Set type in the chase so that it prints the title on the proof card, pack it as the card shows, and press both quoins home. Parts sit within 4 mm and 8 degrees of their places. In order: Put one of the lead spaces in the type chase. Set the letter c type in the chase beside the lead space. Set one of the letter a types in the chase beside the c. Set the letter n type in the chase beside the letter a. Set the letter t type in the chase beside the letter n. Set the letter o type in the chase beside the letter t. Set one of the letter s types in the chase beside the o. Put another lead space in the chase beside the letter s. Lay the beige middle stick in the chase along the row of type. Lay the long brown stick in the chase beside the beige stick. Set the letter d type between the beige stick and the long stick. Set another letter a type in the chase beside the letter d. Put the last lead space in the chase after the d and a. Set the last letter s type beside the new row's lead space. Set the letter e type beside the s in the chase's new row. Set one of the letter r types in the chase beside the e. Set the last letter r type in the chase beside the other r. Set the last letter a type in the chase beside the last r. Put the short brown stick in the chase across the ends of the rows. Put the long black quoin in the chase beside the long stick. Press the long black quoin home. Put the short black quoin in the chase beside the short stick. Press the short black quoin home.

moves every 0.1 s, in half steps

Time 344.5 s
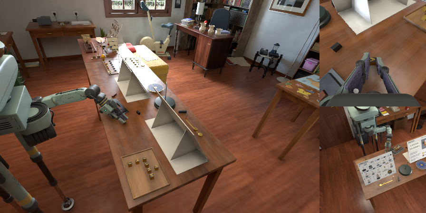C537 R453680451569570485478501403017e325664455

hold
hold
hold
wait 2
R500500500500500500515
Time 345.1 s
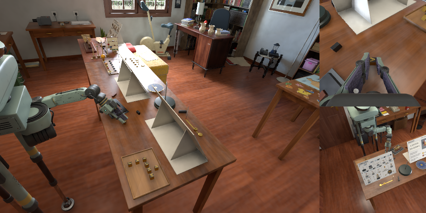C537 R453680451569571484478500403017e325664455

R500500498500500500507
hold
R500500500
hold
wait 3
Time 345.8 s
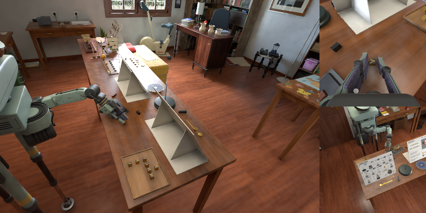C537 R453680451569571484478500403024e325664455

R500500500500500502500
R500500500500500506500
R502498500503500510500
R502496500503500512500
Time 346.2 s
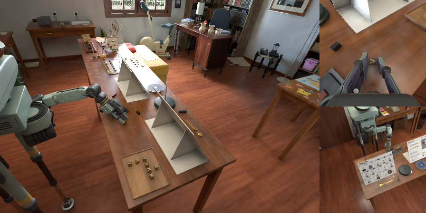C537 R453680451566573485478500403024e326661457

R502496498503500514500
R502496500503500518500
R502496500505500522500
R502496500506500526500
